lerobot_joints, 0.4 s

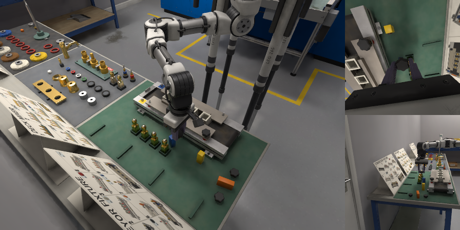R joints 44 88 -88 101 88 -92 -33, 748 62 135, 0 0 -100, 100 1 0, 33. Torso joints 680. Base. Camera 1120 323 715, -54 -42 -73, -61 79 0
{"j1.pos": 43.7, "j2.pos": 88.2, "j3.pos": -88.4, "j4.pos": 101.3, "j5.pos": 88.3, "j6.pos": -91.9, "j7.pos": -32.8, "grip.pos": 30, "t1.pos": 680.2, "forward.pos": 0.0, "left.pos": 0.0, "turn_left.pos": 0.0}

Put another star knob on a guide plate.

{"j1.pos": 50.8, "j2.pos": 89.4, "j3.pos": -88.3, "j4.pos": 105.3, "j5.pos": 90.0, "j6.pos": -91.9, "j7.pos": -53.7, "grip.pos": 23, "t1.pos": 676.1, "forward.pos": -0.1, "left.pos": -0.1, "turn_left.pos": 0.0}
